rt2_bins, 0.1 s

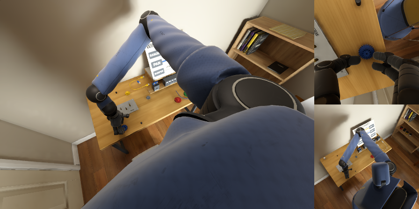R 491 -37 44, -2 2 -100, -82 58 3, 29, tips 0 -27 159, 15 25 160, -15 25 160. Base. Camera 110 -49 795, 40 -35 -85, -65 -76 0

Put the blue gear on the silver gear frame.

0 127 127 125 128 128 128 207 128 128 128 128 128 128 128 128 128 128 128 128
